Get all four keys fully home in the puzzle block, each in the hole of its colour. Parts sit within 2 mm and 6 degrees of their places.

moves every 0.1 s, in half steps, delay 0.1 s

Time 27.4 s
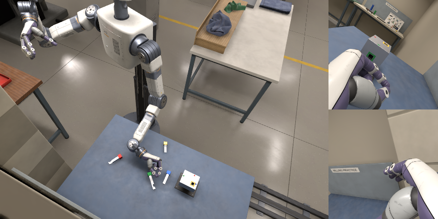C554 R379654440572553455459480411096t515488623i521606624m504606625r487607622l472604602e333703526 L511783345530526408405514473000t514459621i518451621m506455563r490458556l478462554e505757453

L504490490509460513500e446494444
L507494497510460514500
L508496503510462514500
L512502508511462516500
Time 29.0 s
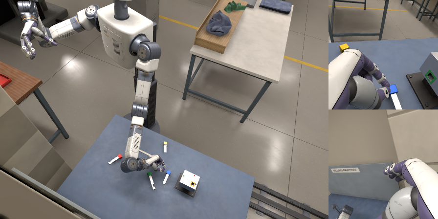C554 R379654440572553455459480411096t515488623i521606624m504606625r487607622l472604602e333703526 L520789357565570471459500409000t514459621i518451621m506455563r490458556l478462554e482748428

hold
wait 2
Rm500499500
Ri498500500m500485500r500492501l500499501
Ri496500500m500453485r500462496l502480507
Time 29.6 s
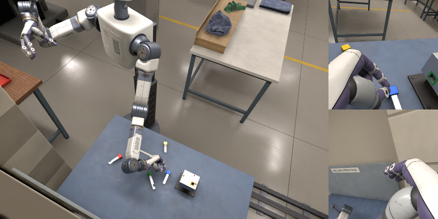C554 R379654440572553455459480411096t515488623i521606624m504602625r487605622l472604602e333703526 L520789357565571472460500408000t514459621i518451621m506455563r490458556l478462554e482747427

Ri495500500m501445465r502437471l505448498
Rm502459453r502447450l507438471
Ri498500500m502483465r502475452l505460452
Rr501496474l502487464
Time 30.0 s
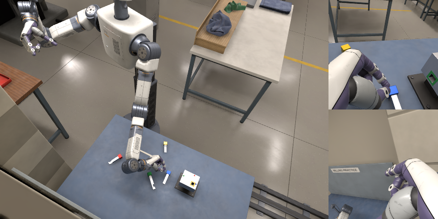C554 R379654440572553455459480411072t515488623i516604624m506545580r489540576l479538577e333703526 L520789357565571472460500409000t514459621i518451621m506455563r490458556l478462554e482747427

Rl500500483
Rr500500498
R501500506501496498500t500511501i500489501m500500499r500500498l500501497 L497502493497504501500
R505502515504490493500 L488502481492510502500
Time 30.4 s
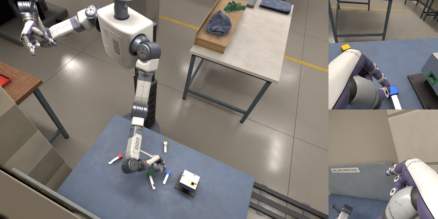C554 R379654441572553455459480411068t515490624i515602625m506543575r490540567l478538561e333703526 L520789356564571471459500409000t514459621i518451621m506455563r490458556l478462554e482747427

R509504527508482488500t500514501i500486501 L478502467485516502500
R512504536510474485500t500512500i500487500 L470502455476522504500
R515504540511468483500t500506500i500498500 L465504447472528503500
R518502542510464480500t500512500i500489500m500500499r500500499l501500499 L464504444470532502500
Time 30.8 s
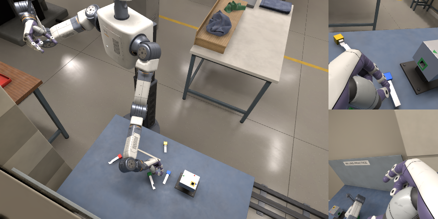C554 R382654449584547473475490404044t515506624i515587625m506543574r490540566l478539560e333705527 L514790346556565450445485418000t514459621i518451621m506455563r490458556l478462554e480748429

R521502542508464479500t500505500i500496500m499500500r500501500l501500500 L465502443470532502500
R521500542507464478500t500511500i500487500m500500499r500500499l501500499 L466502445470532502500
R522502540507464478500t501526495i502475495m500500497r500500497l500500498 L468502449469534500500
R520502539505464477500t500498500i500502500m500500501r500500501l500500501 L471502453469534500500e521516523
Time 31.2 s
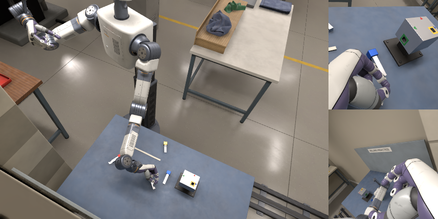C554 R386654457593536494495496400022t515521624i516571625m506544573r490540565l479539559e336710526 L508790336545555429431471434000t514459621i518451621m506455563r490458556l478462554e480750432

R519502538505466477500l500500501 L471500456469534500500e527516524
R516504538506466475500m500500502r500500502 L474500460471534498500
R516502538506466475500 L475498465471534498500
R514504537506464475500 L478498467471536498500
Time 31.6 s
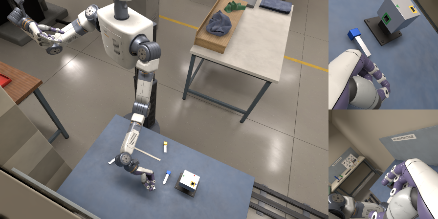C554 R390654466596518520521499402036t515511625i515581625m506543574r490540566l479539560e340717524 L501789326524536410417460461000t514459621i518451621m506455563r490458556l478462554e485753436

R512504536506464475500 L481498471473538497500e553510522
R511506535505466477500 L482498477474538496500e558508520
R511506535505466477500 L484496480476538497500e558508520
R508508536506466475500 L485496483478538498500
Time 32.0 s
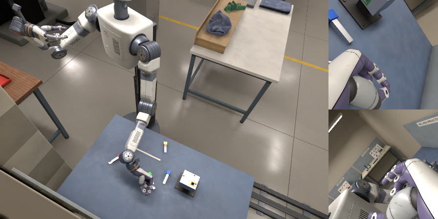C554 R392654473592504539540498408037t515511625i515582625m506543574r490540566l479539560e345723522 L497788321504522402410458487000t514459621i518451621m506455563r490458556l478462554e495754440

R504508538506464475500 L487494487479540496500
R501508536506466475500 L486492491480540494500
R499508535506466475500 L487492494482542495500
R499510535508466477500 L487488494484542495500
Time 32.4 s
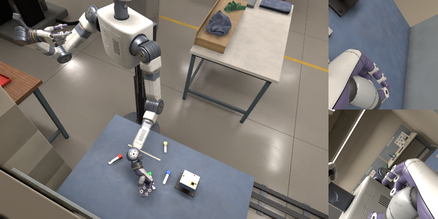C554 R392655482579487559559493420037t515511625i515582625m506543574r490540566l479539560e352731521 L493786319478508403410461517000t514459621i518451621m506455563r490458556l478462554e506755444

R497510534507464478500 L487488499487542494500
R495510535507464478500 L486484500488542492500
R490512534505464477500 L486482503490544494500
R490512534507464478500 L485478505491544492500
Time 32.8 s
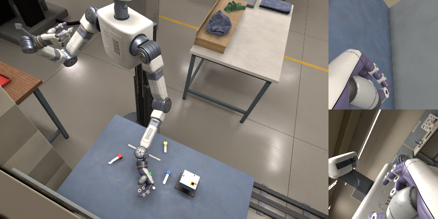C554 R390657489560473575575486435037t515511625i515582625m506543574r490540566l479539560e358737521 L489783319452502412417467545000t514459621i518451621m506455563r490458556l478462554e517752446

R487512535507464478500 L483474508494544491500
R486512534507464478500 L481470507496544488500e571464486
R481514533507464478500 L479468508497544486500e571460481
R481516530507464478500e528524515 L476464508496542483500e562462480
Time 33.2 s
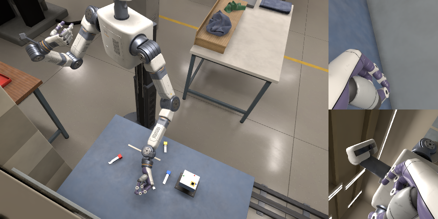C554 R386659496536462585586477454037t515511625i515582625m506543574r490540566l479539560e366743522 L484777321429504430432475568000t514459621i518451621m506455563r490458556l478462554e530746444

R479516529504464479500e511516528 L475462510498540485500e550466484
R475516529504464479500e507512530 L472456511497540482500e547462482
R470518528504464479500e516514524 L469452511497540479500e552452474
R469520526506464480500 L467448515496538476500e562432459
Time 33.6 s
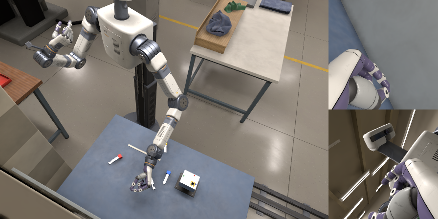C554 R380662502508456589590465474037t515511625i515582625m506543574r490540566l479539560e368746527 L478770324414513451450483585000t514459621i518451621m506455563r490458556l478462554e540739440

R471520524505462482500 L465444514497536475500e574398436
R469520523503462481500 L463446517498534470500e571368417
R466522521503462481500 L464446520497532467500
R462524519503462481500 L463448524496528465500
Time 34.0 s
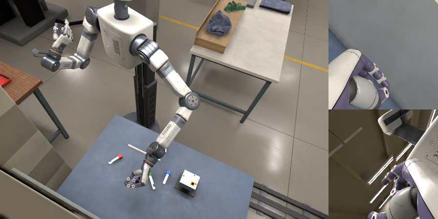C554 R373666507480454586589454496037t515511625i515582625m506543574r490540566l479539560e374750532 L471760328409529472468493595000t514459621i518451621m506455563r490458556l478462554e554715425

R469520516501470484500 L473462521496518469500
R483512508 L485480512
R494504501
L501500498500502500500
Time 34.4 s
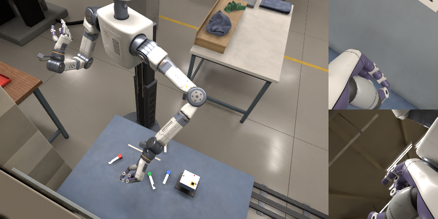C554 R368668509465455582585448507037t515511625i515582625m506543574r490540566l479539560e377751534 L467755332412541478475499597000t514459621i518451621m506455563r490458556l478462554e555697416

R501498498500500500500
L501500498
R497502501501498498500 L496496502499500497500
R484512506501486491500 L485482512498504485500
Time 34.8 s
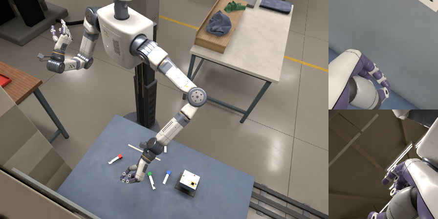C554 R368668508464455582584447508037t515511625i515582625m506543574r490540566l479539560e377751534 L467755332412542479476499597000t514459621i518451621m506455563r490458556l478462554e555697415

R470522510501472484500 L478466524496506469500
R461530513500464481500 L477458533492504460500
R460530510500464481500e515510529 L485464538492500457500
R470524507500474486500 L497474531494496468500
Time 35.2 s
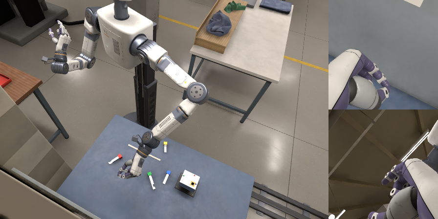C554 R361673510444460572575438524037t515511625i515582625m506543574r490540566l479539560e381754538 L464749337423560478479508597000t514459621i518451621m506455563r490458556l478462554e553679409

R482516503499482490500e505502510 L498482522497496479500e485446483
R488510500500488493500 L494490517499496487500e471442475
R489510498500490493500 L489494517499496487500e458430466
R488510500502490494500 L487492517498496489500e445424463
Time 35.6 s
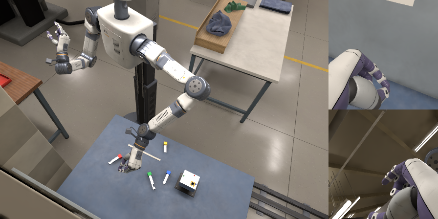C554 R357676510435463566568434531037t515511625i515582625m506543574r490540566l479539560e382754541 L464747341432568475477513596000t514459621i518451621m506455563r490458556l478462554e548667404

R486512503499490494500 L493488515498496489500e433416464
R488510504499490494500 L494488517498496489500e410408462
R487510501499490494500 L496488517498494489500e378398461
R487512499500490493500 L496490517496494491500e344396462
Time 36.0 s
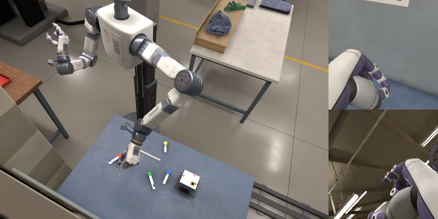C554 R355678510429466562564432536037t515511625i515582625m506543574r490540566l479539560e383755542 L463745344438573471475516595000t514459621i518451621m506455563r490458556l478462554e532650397

R485514498500488493500 L499490516498494492500e302402472
R484514499500488493500e522506507 L499488516497496493500e271420487
R485514502500488493500 L499490513e315454501
R486514503498488492500 L497492508e397482506
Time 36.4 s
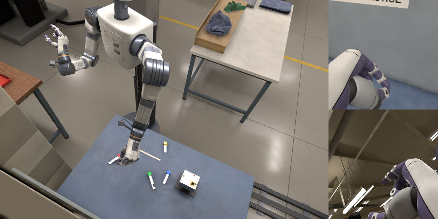C554 R351681510423470556557429541037t515511625i515582625m506543574r490540566l479539560e386756544 L463743347441575468473519594000t514459621i518451621m506455563r490458556l478462554e493634394

R493510500499492494500 L502498501
hold
R504500498500498500500
hold
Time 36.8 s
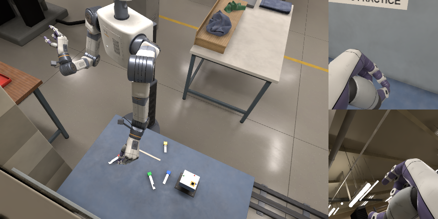C554 R350683510420472553554428543037t515511625i515582625m506543574r490540566l479539560e387756545 L463743347441575468473519594000t514459621i518451621m506455563r490458556l478462554e490634394

hold
R497500501
hold
B500502503
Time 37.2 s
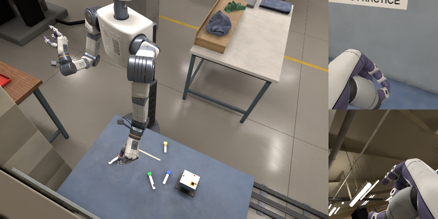C554 R350683510420472553553428544037t515511625i515582625m506543574r490540566l479539560e387756545 L463742347442575468473519594000t514459621i518451621m506455563r490458556l478462554e490634394

B498506510
B496511521
B495517532
B494523542
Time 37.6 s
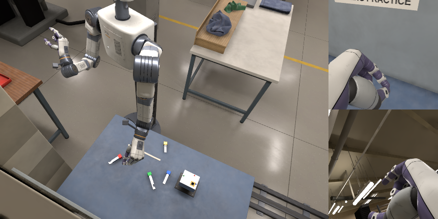C554 R355683499416473547550428547037t515511625i515582625m506543574r490540566l479539560e389756539 L480742345444575464466519592000t514459621i518451621m506455563r490458556l478462554e500634394

B493529552
B492534559
B493539566
B495543571
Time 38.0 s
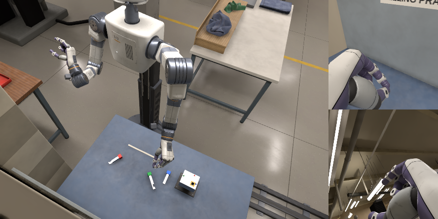C554 R372683476410472533542428554037t515511625i515582625m506543574r490540566l479539560e400756519 L519742343450575456452519586000t514459621i518451621m506455563r490458556l478462554e534634395

B496547577
B499549580
B502550582
B505550581
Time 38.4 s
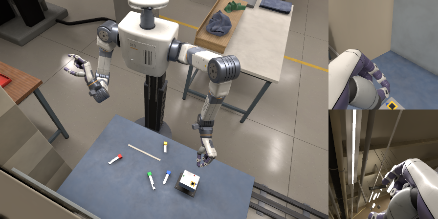C554 R402683443405472512529428563037t515511625i515582625m506543574r490540566l479539560e419756491 L576743348462575445434519572000t514459621i518451621m506455563r490458556l478462554e579634402

B508549580
B510546577
B512542572
B513538568
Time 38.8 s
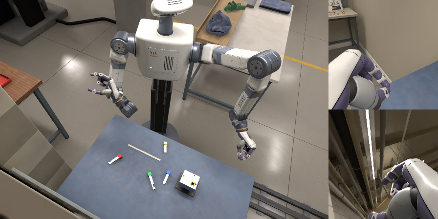C554 R437683414405472490514428568037t515511625i515582625m506543574r490540566l479539560e443756464 L628743361475575438419519555000t514459621i518451621m506455563r490458556l478462554e618634414

B513533560
B513528552
B512522543
B510517534
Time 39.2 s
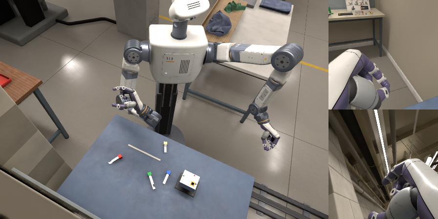C554 R464683396407472474503428569037t515511625i515582625m506543574r490540566l479539560e461756447 L660743374485575435411519542000t514459621i518451621m506455563r490458556l478462554e642634425

B506511523
B503506513
hold
hold
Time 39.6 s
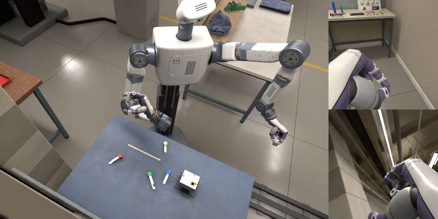C554 R471683392409472470499428569037t515511625i515582625m506543574r490540566l479539560e466756442 L668743379488575434409519538000t514459621i518451621m506455563r490458556l478462554e648634429

hold
hold
hold
hold
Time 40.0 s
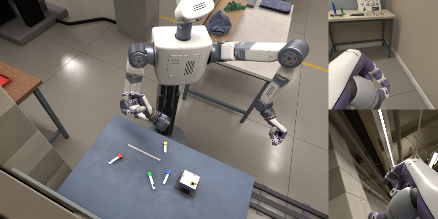C554 R471683392409472470499428569037t515511625i515582625m506543574r490540566l479539560e466756443 L668743379489575434409519538000t514459621i518451621m506455563r490458556l478462554e648634429

hold
hold
hold
R496508491506494499500
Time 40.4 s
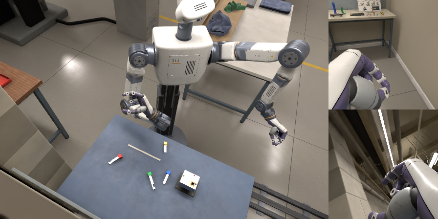C554 R470683392409472470499428569037t515511625i515582625m506543574r490540566l479539560e466756442 L668742379489575434409519538000t514459621i518451621m506455563r490458556l478462554e648634429

R497516482509486496500
R497528472514476492500
R495538466518472490500
R495550463519468486500
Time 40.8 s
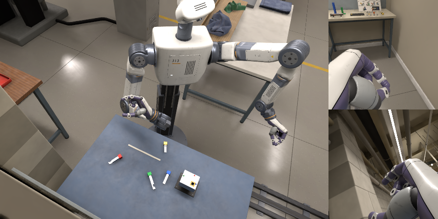C554 R470689385414481454485421560037t515511625i515582625m506543574r490540566l479539560e465756446 L668743379489575434409519538000t514459621i518451621m506455563r490458556l478462554e648634429

R496558465518466483500e484502533
R498566466516466482500e490504541
R499570468516466482500e507508556
R499576471517468477500e512508560
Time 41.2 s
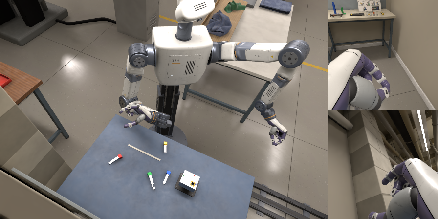C554 R470703378425497433463419545037t515511625i515582625m506543574r490540566l479539560e463757454 L668743379489575434409519538000t514459621i518451621m506455563r490458556l478462554e648634429

R500578474515468476500
R502580475514470474500
R502584475514470474500
R502586475514472471500
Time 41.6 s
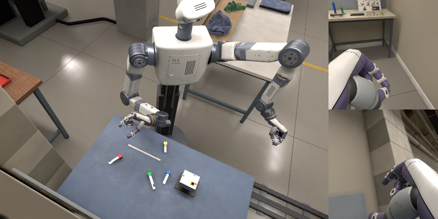C554 R470717373439513422444423530037t515511625i515582625m506543574r490540566l479539560e463757463 L668743379489575434409519538000t514459621i518451621m506455563r490458556l478462554e648634429

R503584476515474472500e483494527
R506584475517476470500e483494523
R509586475519476470500e487496520
R513588475519476470500e494498520
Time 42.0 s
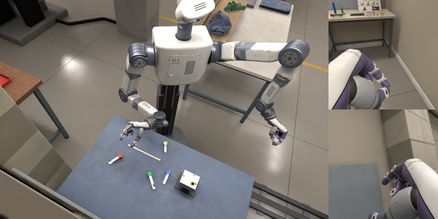C554 R473737367461535415424435509037t515511625i515582625m506543574r490540566l479539560e460756468 L668743379489575434409519538000t514459621i518451621m506455563r490458556l478462554e648634429

R516584475519478470500e498498515
R519586477520480468500e500498512
R523584479522482469500e502500508
R528586482524482470500e506502506
